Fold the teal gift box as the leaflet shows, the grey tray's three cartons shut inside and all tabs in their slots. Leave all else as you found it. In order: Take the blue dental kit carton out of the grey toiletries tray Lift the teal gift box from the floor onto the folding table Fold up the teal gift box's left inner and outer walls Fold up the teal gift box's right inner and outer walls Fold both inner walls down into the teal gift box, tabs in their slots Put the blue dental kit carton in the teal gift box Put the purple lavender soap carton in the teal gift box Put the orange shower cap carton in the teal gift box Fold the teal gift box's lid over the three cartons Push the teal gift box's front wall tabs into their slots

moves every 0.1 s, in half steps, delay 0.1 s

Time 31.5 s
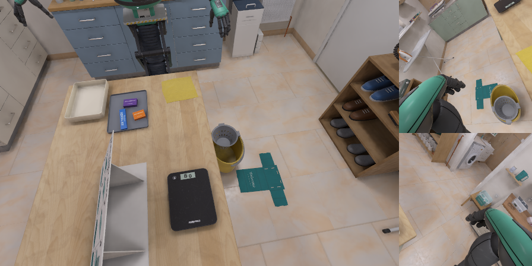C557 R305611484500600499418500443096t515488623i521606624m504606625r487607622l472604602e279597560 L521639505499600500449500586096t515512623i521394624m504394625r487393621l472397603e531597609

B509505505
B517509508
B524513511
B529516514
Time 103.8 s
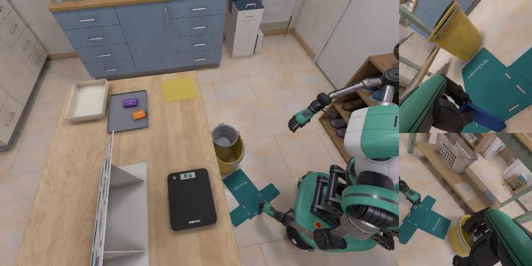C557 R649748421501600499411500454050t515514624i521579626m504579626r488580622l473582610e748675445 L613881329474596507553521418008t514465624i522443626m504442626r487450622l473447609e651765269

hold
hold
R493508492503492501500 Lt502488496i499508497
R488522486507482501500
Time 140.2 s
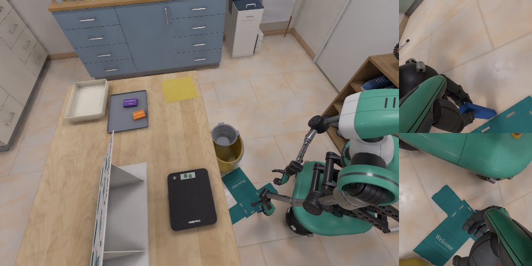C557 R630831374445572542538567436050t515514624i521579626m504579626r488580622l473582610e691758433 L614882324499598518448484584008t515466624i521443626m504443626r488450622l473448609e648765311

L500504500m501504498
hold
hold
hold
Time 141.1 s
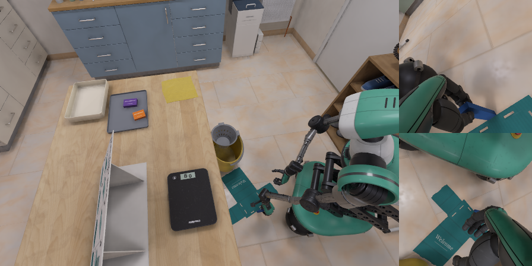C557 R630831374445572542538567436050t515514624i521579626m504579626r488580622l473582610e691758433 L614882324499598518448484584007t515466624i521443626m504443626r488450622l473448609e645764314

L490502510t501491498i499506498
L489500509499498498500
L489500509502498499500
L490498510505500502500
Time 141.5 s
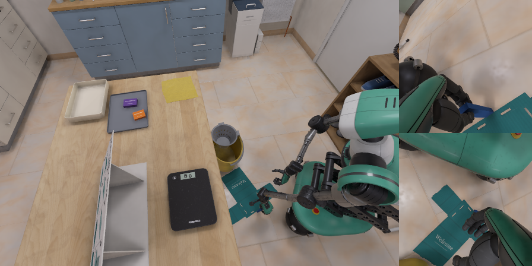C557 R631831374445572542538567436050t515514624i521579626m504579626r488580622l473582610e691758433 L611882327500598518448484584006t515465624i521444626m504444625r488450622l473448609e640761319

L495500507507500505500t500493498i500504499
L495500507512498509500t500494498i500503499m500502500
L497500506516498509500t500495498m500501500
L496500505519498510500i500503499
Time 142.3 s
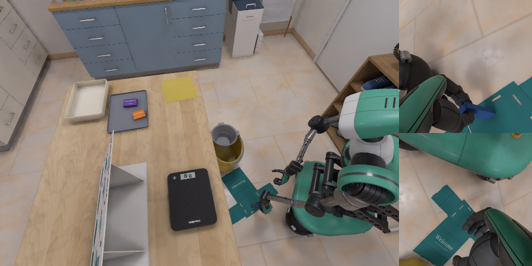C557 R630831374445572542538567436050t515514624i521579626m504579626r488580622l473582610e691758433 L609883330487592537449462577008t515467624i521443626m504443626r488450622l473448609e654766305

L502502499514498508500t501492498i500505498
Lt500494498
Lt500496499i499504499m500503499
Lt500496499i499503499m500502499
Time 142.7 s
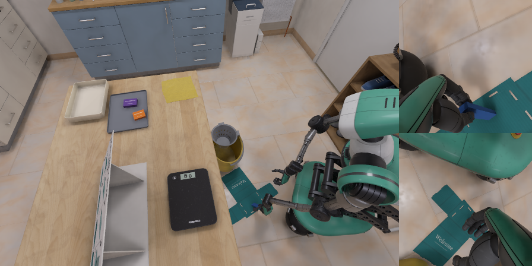C557 R630831374445572542538567436050t515514624i521579626m504579626r488580622l473582610e691758433 L609883330483588544450454573008t515467625i521443626m504443626r488450622l473448609e656767303

L500500500
Lt500497499
Li500502499
L504496495494502497500
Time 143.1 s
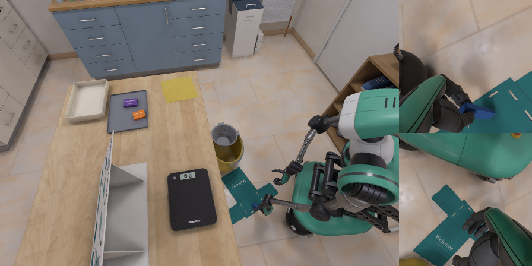C557 R630831374445572542538567436050t515514624i521579626m504579626r488580622l473582610e691758433 L609883330483588544450454573009t515468625i521443626m504444626r488450622l473448609e656767303

L508494489486504492500t501494498i500503499
L510492485483504489500t501491498i500504499m500502499
L511492483479504487500t501490498i500505499
L511494483477504487500t501489497i500506498m500503498
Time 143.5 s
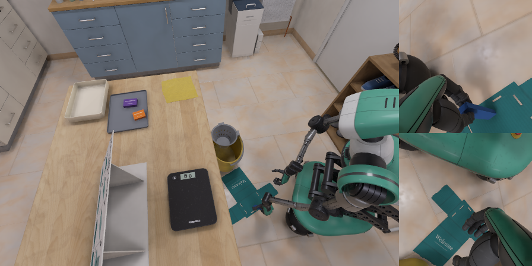C557 R630831374445572542538567436050t515514624i521579626m504579626r488580622l473582610e691758433 L611882327489593535449464579008t515466624i521443626m504443626r488450622l473448609e654766305

L511494483480504488500t501491498
L511500483483504489500t500493498i500505498m500503499
L512506484486502492500t500495498
L509508491490500494500i500504499
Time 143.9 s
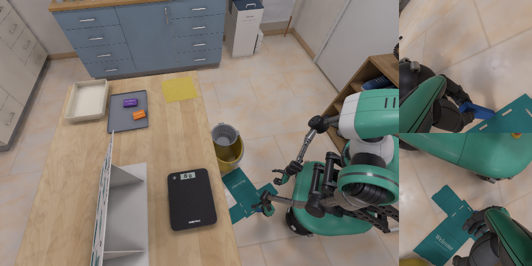C557 R630831374445572542538567436050t515514624i521579626m504579626r488580622l473582610e691758433 L614882322498598522450480584008t515466625i521443626m504443626r488450622l473448609e649765309

L503508496t501495499
L496506505501498502500t501492498
L494504510507498505500t501491497i499505498
L492502514514498508500t501492498
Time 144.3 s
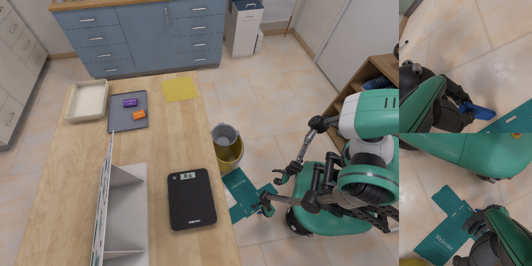C557 R630831374445572542538567436050t515514624i521579626m504579626r488580622l473582610e691758433 L614883322499598520449482584008t515467624i522443626m504444626r488450622l473448609e647765311

L493502513519496510500t501493498i499504499
L497504506522496511500t501490498i500504499
L500504500523498513500t501489497
L500502500521498513500
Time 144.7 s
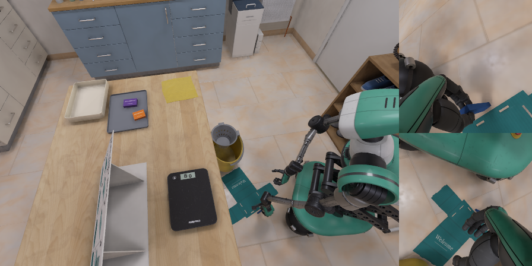C557 R630831374445572542538567436050t515514624i521579626m504579626r488580622l473582610e691758433 L613884325491594533449468580009t515467625i521444626m504444626r488450622l473448609e654766305

L498502501518498513500t500491497
L495502507514498508500t500492498
L492500514510498506500t500492498i500504499
L490500519t500490498
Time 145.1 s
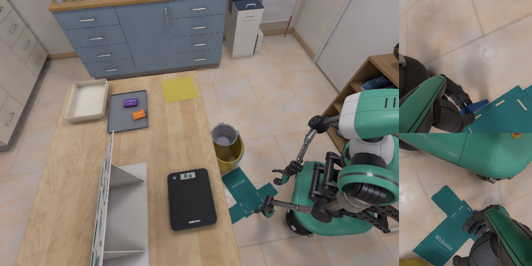C557 R630831374445572542538567436050t515514624i521579626m504579626r488580622l473582610e691758433 L612884326485589542450456575010t516469625i521443626m504444625r488450622l473448609e658767301

L490502519504500503500t500489497
L491500516504500503500t500490497
L491500516t500491498
L493500513504500503500
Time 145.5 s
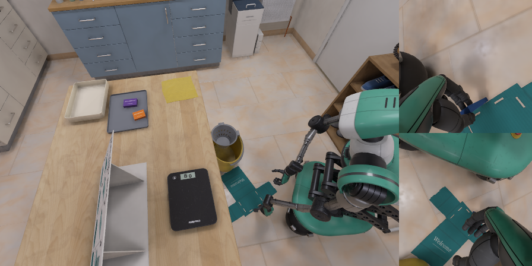C557 R630831374445572542538567436050t515514624i521579626m504579626r488580622l473582610e691758433 L610884329483588544451454574011t515469625i522443626m504443626r488450622l473448609e656767303

Lt500488497i499505498
hold
hold
L497498504t501487496e498500492
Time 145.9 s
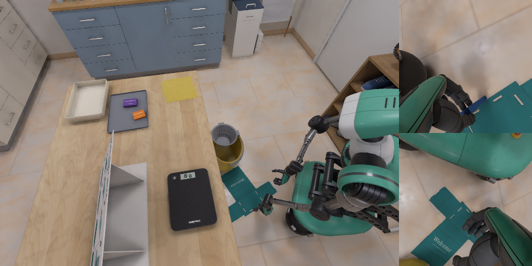C557 R630831374445572542538567436050t515514624i521579626m504579626r488580622l473582610e691758433 L610884330483588544451454574012t515470625i521443626m504443626r488450622l473448609e656767303

L497494504t501485496i500506498
L496490502t501485496i500507498m500504499
L498484501t501484495i499509497m500505498
L498476501t501486495
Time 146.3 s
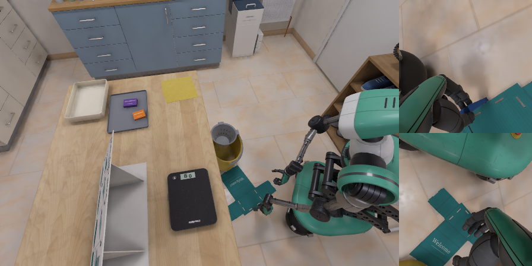C557 R630831374445572542538567436050t515514624i521579626m504579626r488580622l473582610e691758433 L610882330483588545451453574010t515466624i521442626m504442626r488450622l473448609e657767301

L499470503t501487496
L499462503t501488497
L497456504i500509498
L497454506
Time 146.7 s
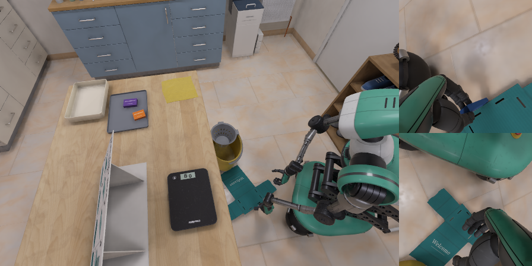C557 R630831374445572542538567436050t515514624i521579626m504579626r488580622l473582610e691758433 L609875330483588545451453573010t515467625i521442626m504442626r488450622l473448609e663767297

L498452508500500500500t500489496i500508497
L496456509499500498500t500491497i500506497m501504498
L496464509t500493498i500505498
L497480506t500491498m500504499
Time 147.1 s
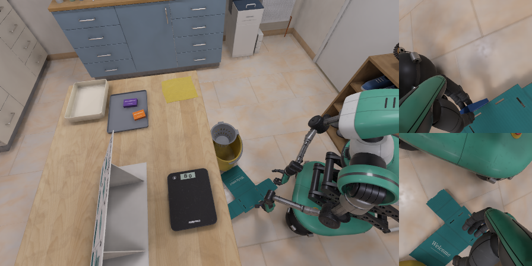C557 R630831374445572542538567436050t515514624i521579626m504579626r488580622l473582610e691758433 L609866332484588544451454574010t515467624i521442626m504442626r488450622l473448609e666766294

Lt501486496i499508498m500505498
Lt501484495i499509497
Lt501486496
L498496501t501488496i499508497
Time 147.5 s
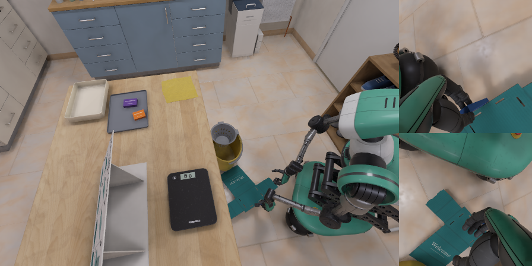C557 R630831374445572542538567436050t515514624i521579626m504579626r488580622l473582610e691758433 L609864332484588544451454574010t515467625i521442626m504442626r488450622l473448609e666766294

R499500498 L496482505500500500500t501489497
R498502496 L495468507i500507498e500498491
R498504492 L493456513497500499500t501488497e500498491
R499508489 L491450516496500497500e498500496
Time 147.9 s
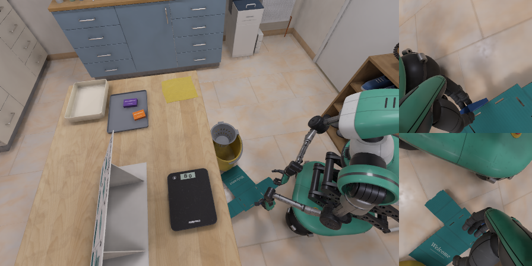C557 R630831373445572542538567436050t515514624i521579626m504579626r488580622l473582610e691758432 L607858334484589543450455575010t515467625i521442626m504442626r488450622l473448609e666766293

R498514488 L488444520
R495518482 L485442522497500499500
R494526476 L486444524496500497500t500490497
R493532470 L486446524t500491497i499507498m500504499
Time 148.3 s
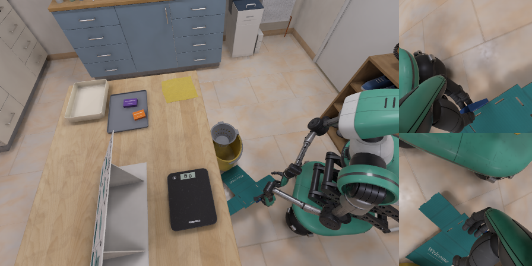C557 R629835369445572542538567436050t515514624i521579626m504579626r488580622l473582610e689759427 L605846338486591540450459576010t515467625i522442626m504442626r488450622l473448609e665766294

R492538468 L484446525497500499500
R491540464 L486448524497500499500i499506498
R491540464 L486454524499500498500
R491538464 L487462523499500498500e481500511
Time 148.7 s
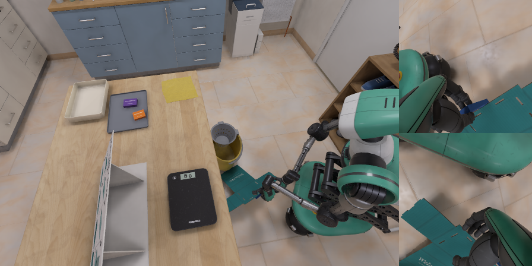C557 R627845361445572543538567436050t515514624i521579626m504579626r488580622l473582610e687761417 L602834343487592538449461577010t515467624i521442626m504443626r488450622l473448609e663767297

R490534465 L490468519
R490530469 L492474514499500498500t501490497
R494524476 L496484509m500504498
R498518483
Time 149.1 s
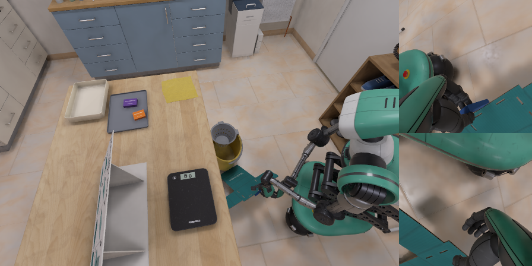C557 R625851355445572543538567436050t515514624i521579626m504579626r488580622l473582610e684761407 L600830346488592537449462577010t515467624i521442626m504443626r488450622l473448609e660767299

R498510492 Lt500489497i500507498
R498502496
Lt501488497
Lm501505498
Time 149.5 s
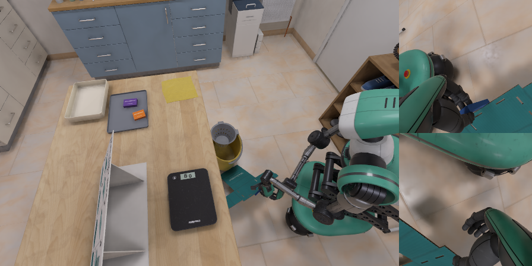C557 R625852354445572542538567436050t515514624i521579626m504579626r488580622l473582610e684761405 L600830346488592537449462577010t515467624i521442626m504442626r488450622l473448609e660767299

R499500503 Lt501489497
R491504509 Lt501490497
R481510520 Lm500504499
R475514525 Lt500491498i499506498
R473518526
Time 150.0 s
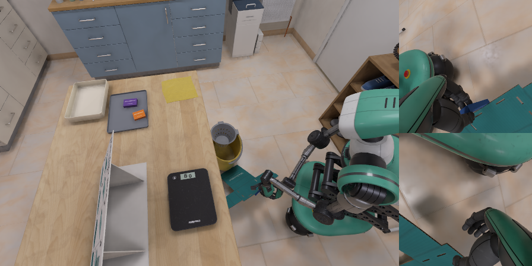C557 R622854357445572542538567436050t515514624i521579626m504579626r488580622l473582610e682760405 L600830346488592537449462577010t515467625i521442626m504442626r488450622l473448609e660767299

R476520527 Lt500492498m500504498
R478518526 Lt500493498i500505498
R483518523 Lt500494498
R487514518 Li500504499m500503499
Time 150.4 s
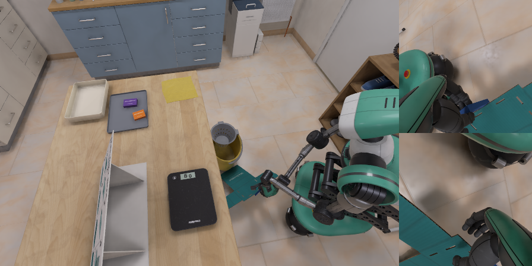C557 R617858363445572542538567436050t515514624i521579626m504579626r488580622l473582610e680759404 L600830346488592537449462577010t515468625i521442626m504443626r488450622l473448609e660767299

R494508510 Lt501492498i500505499
R497502504 L500498500t501488497i499506498m500504499
Lm500504498
Lt501489497
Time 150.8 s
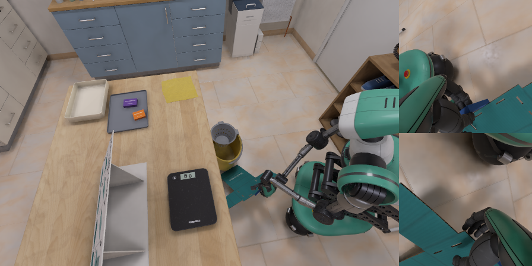C557 R616860364445572542538567436050t515514624i521579626m504579626r488580622l473582610e679758403 L600830346488592537449462577010t515467625i521442626m504443626r488450622l473448609e660767299

Lt501491497
hold
R502500499
Lt501488497i500507498
Lt501486496i500508497m501505498
Lt501485496i500509497
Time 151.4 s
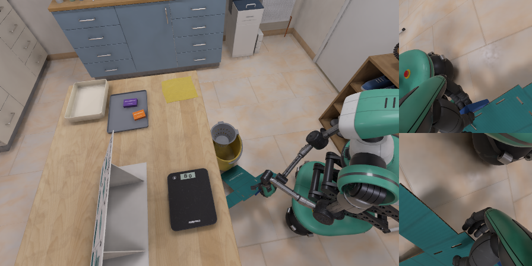C557 R616860364445572542538567436050t515514624i521579626m504579626r488580622l473582610e679758403 L600830346488592537449462577009t515467624i521442626m504443626r488450622l473448609e660767299

Lt501486496
Lt500487496
Rt500506500i500495500m500495500r500495500l500497500
Lt500489497i499508498
Ri500494500m500495500r500495500l500497500 Li499507498m500505498
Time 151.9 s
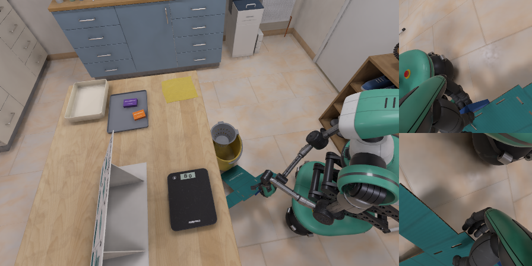C557 R616860364445572542538567436045t515517624i521577626m504577626r488577622l473581610e679758403 L600830346488592537449462577009t515467624i521442626m504443626r488450622l473448609e660767299

Rt500504500i500494500m500494500r500494500l500497500
Rt500504500i500494500m500494500r500494500l500497500 Lt501490497m500504498
Rt500504500i500494500m500494500r500494500l500497500 Lt501491498i500506498
Rt500504500i500493500m500494500r500494500l500497500 Lt500492498m500504499
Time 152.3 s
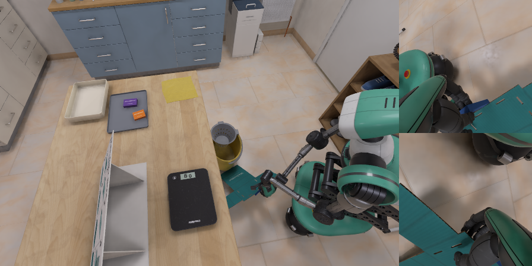C557 R616860364445572542538567436032t515522624i521569626m504570626r488570622l473577610e679758403 L600830346488592537449462577010t515467625i521442626m504443626r488450622l473448609e660767299

Rt500504500i500493500m500494500r500494500l500496500 Li500505498
Rt500504500i500493500m500494500r500494500l500496500
Rt500505500i500493500m500494500r500494500l500496500 Lt500493498
Rt500505500i500493500m500494500r500494500l500496500
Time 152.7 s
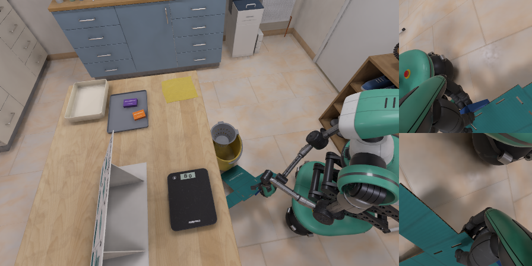C557 R616860364445572542538567436020t515527624i521561626m504562626r488562622l472572610e679758403 L600830346488592537449462577010t515467625i521442626m504443626r488450622l473448609e660767299

Rt500505500i500493500m500494500r500494500l500495500
Rt500505500i500493499m500494499r500494500l500495500
Rt500505500m500494500r500498499l500494500 Lt501491498
Rt500505500i500498499m500495500r500500499l500494500
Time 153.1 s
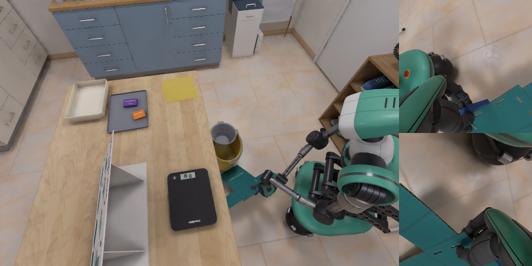C557 R616860364445572542538567436006t515533625i521553626m504554625r487556622l472566610e679758403 L600830346488592537449462577010t515468625i521443626m504443626r488450622l473448609e660767299

Rt500505500l500494500
Rt500505498i500498499m500498499r500499500l500492500
Rt502517494i499491497m501495497l500489500 Lt500492498
Rt503527488i499485494m501492495r500497499l501490499
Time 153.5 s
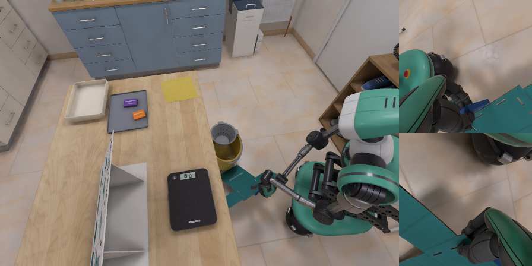C557 R616860364445572542538567436000t515536624i521551625m504552626r487556621l472557610e679758403 L600830346488592537449462577010t515467625i521442626m504443626r488450622l473448609e660767299

Rt504530485i499484492m501491494r501496499l501495499 Lt500493498
Rt504531485i498484492m500490495l502496499
Ri497483492
Rr500498499 L502500495
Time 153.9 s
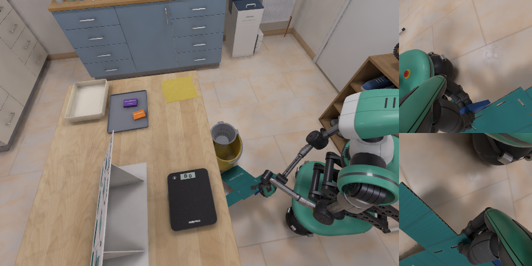C557 R616860364445572542539567436000t515538624i520550625m504551625r488552621l471552610e679758403 L600830346488592537449462577010t515467625i521442626m504443626r488450622l473448609e660767299

Rt504529486 L506498485
L508496477
L510496472
L510496465t500493498
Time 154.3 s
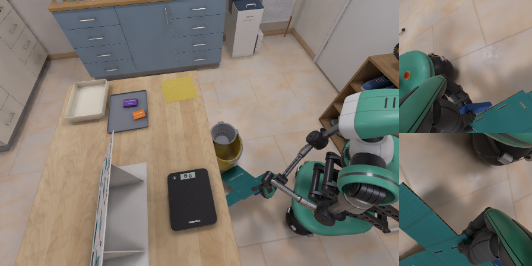C557 R616860364445572542539567437000t515538624i520550625m503550625r488552621l471552610e679758403 L602829342488592538449462577009t515467625i521442626m504443626r488450622l473448609e662766295

L509494458
R500498500 L509492454498502501500m500504498
R498494501497500499500 L507490450498506501500t500492498
R497486504496500497500 L505490456499516503500
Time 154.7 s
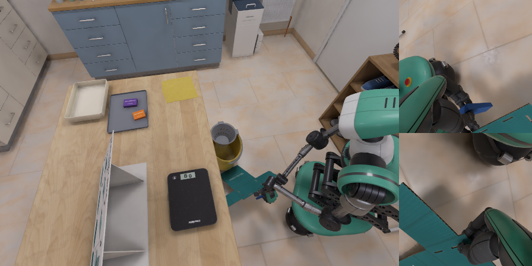C557 R616859364445572542539566436000t515538624i520550625m503550625r488552620l471552610e679758404 L603828332488592537450462578009t515467624i521442626m504443626r488450622l473448609e666765288

R497480504495502498500 L508490464497524504500
R497478504494502497500 L509490467496530505500e502484451
R497474504494500497500 L511492471494534506500e501480447
R498472505494500497500 L511492474494536506500
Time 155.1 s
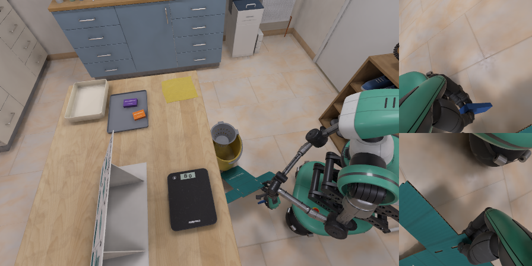C557 R615855365447575540540563434000t515538624i520550625m503550625r488551620l472551610e680759409 L605826325492593537466463586009t515467624i521442626m504443626r488450622l473448609e667762278

R498470505494500497500t503529486i500481491 L512492475494536506500
R497470506493500495500 L509492475496536505500
R495466507491500496500 L504492475496538505500
R498462508490500494500 L499494478495538503500
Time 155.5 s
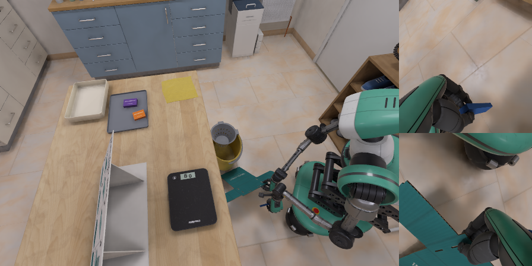C557 R615849366449579535542558431000t515538624i520550625m503550625r488551620l472550610e681758416 L607825320498594535492465593009t515467624i521442626m504443626r488450622l473448609e667757269

R499458510487500493500 L496496480493536504500
R498454513486500492500 L494496481493536504500
R497452511485500490500 L494496481492536502500e479476466
R497452511485500490500l500499500e497488536 L494496481494536501500
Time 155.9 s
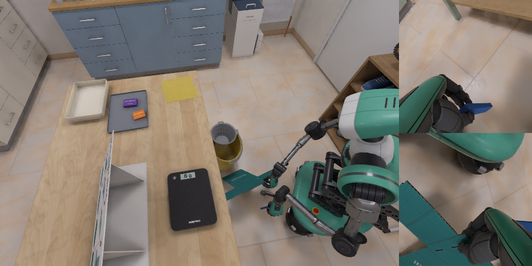C557 R615840368453584528545549425000t515538624i520550625m503550625r488551620l472550610e682757424 L606824315505595530519470593009t515467624i521442626m504443626r488450622l473448609e664752262

R497454511486500492500 L490496482494536501500
R498454513486500492500 L491496484492536502500
R501456513486500492500 L492496486493536504500
R501458513486500492500 L493496488495538503500
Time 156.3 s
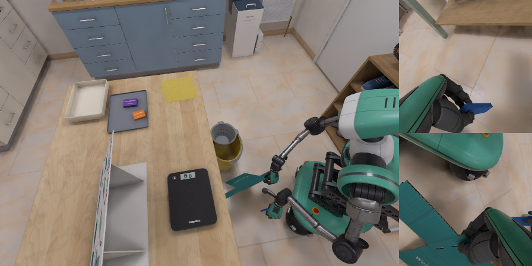C557 R615830370459590518548538421000t515538624i519550625m503550625r488551620l472550610e682755430 L605823312511597522544476586009t515467624i521442626m504443626r488450622l473448609e660747256

R500460512486502492500t503528487m502492496l501498499 L491498489495538503500
R501460511486502492500 L490498490494536506500
R502460512486500492500 L490498490495536507500e479468475
R502462512486500492500 L492498490496536505500
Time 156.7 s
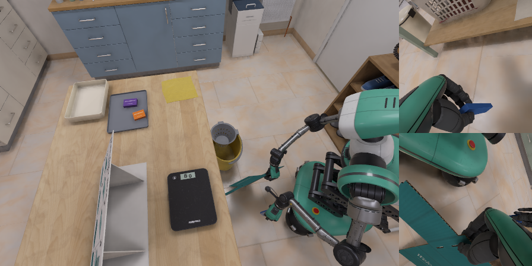C557 R615822372465593509550526417000t515538624i519550625m504550625r488551620l472548609e683753435 L603823309513598515567481572009t515467624i521442626m504443626r488450622l473448609e656741251

R502464512486500492500 L492498490496536505500
R503466510486500492500 L493498492496536505500
R503468510489500492500 L492500493496536505500
R504470507490500494500 L491500496497538506500
